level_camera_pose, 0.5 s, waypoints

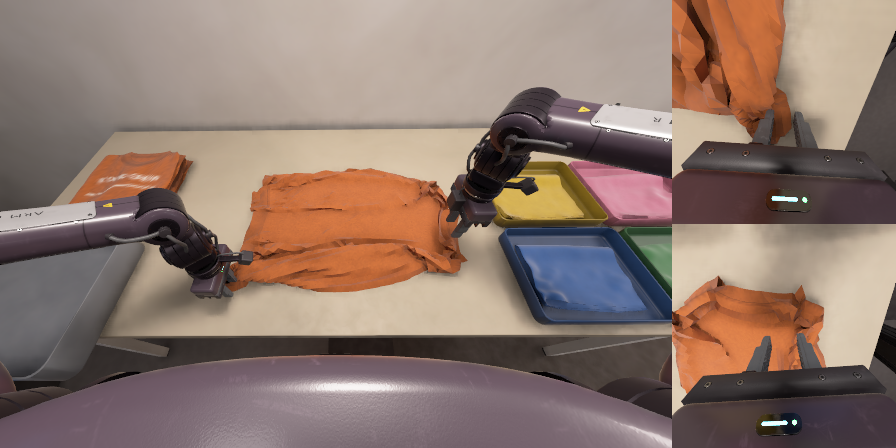R 287 491 335, 0 100 0, 0 0 -100, 36. L -276 588 219, 0 100 0, -1 0 -100, 28. Base. Head 0 55. Camera 603, -1 82 57, 100 1 0
R572623334500600500500500400036 L431647305500600500499500400028 B500500500 E500500

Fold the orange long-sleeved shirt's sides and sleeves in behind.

R572623334500600500501500400036 L431649305500600500499500400028 E501500
